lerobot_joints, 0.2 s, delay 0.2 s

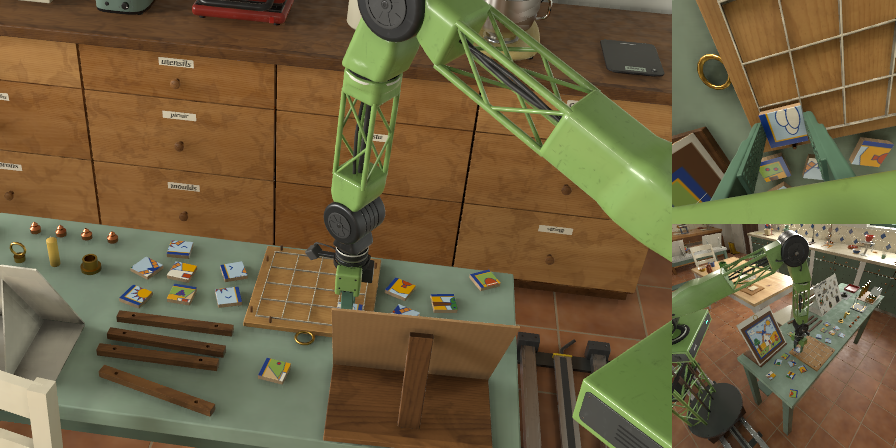R joints -11 65 112 -1 3 -32, 764 141 32, 0 0 -100, 70 -72 0, 49. Torso joints 902. Base. Camera -263 1064 1262, 61 -52 -59, -62 -78 5
{"j1.pos": -11.4, "j2.pos": 65.1, "j3.pos": 111.5, "j4.pos": -1.0, "j5.pos": 3.5, "j6.pos": -31.8, "grip.pos": 47, "t1.pos": 902.1, "forward.pos": 0.0, "left.pos": 0.0, "turn_left.pos": 0.0}

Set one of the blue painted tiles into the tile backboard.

{"j1.pos": -11.4, "j2.pos": 66.0, "j3.pos": 111.2, "j4.pos": -1.1, "j5.pos": 2.9, "j6.pos": -31.5, "grip.pos": 62, "t1.pos": 902.2, "forward.pos": -0.1, "left.pos": 0.0, "turn_left.pos": 0.0}
